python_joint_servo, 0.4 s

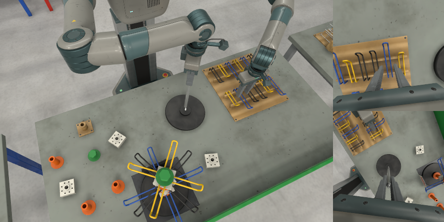R joints 100 14 -88 99 -80 92 -148, 553 27 265, 0 0 -100, 80 -60 0, 14. L joints 81 52 -95 102 -98 79 50, 593 326 51, 0 0 -100, 0 -100 0, 38. Torso joints 724. Base. Camera 975 -267 944, -43 20 -88, 40 92 1
right.servo_j([1.739, 0.239, -1.538, 1.720, -1.399, 1.613, -2.575])
right.gripper.move(0.014)
left.servo_j([1.409, 0.910, -1.665, 1.775, -1.717, 1.374, 0.881])
left.gripper.move(0.038)
torso.move(0.724)
base.move(0.000, 0.000, 0.000)

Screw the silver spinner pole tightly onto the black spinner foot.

right.servo_j([1.730, 0.233, -1.542, 1.717, -1.412, 1.605, -2.578])
right.gripper.move(0.000)
left.servo_j([1.409, 0.911, -1.665, 1.775, -1.717, 1.373, 0.880])
